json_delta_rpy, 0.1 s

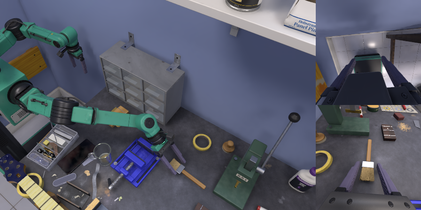R 236 -839 777, -5 -72 -69, -100 7 0, 52. L 435 -44 724, 0 0 -100, 0 -100 0, 80. Camera -156 -1008 1704, 51 35 -79, 58 -81 1

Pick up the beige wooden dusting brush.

{"right": {"position": {"x": -0.3, "y": 0.0, "z": -2.9}}}
